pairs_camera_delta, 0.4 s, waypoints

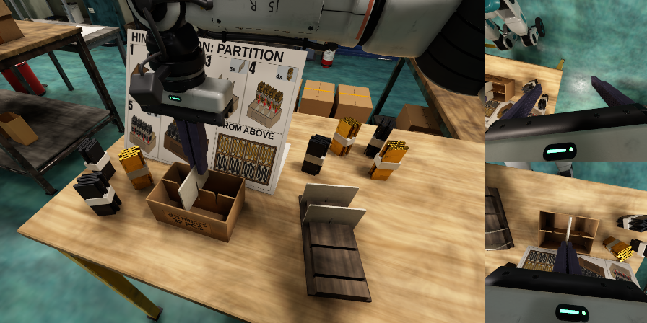R -81 8 416, 0 71 71, -95 -22 22, 2. L -477 -29 254, 0 71 71, -100 4 -4, 128. Base. Head -3 45. Camera 415, 0 -71 -71

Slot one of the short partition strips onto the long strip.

R: position x=+0 y=+6 z=+6 grip=-2 | base forward=+0 left=+0 turn_left=+0.0 | head pan=+0.2 tilt=+0.0
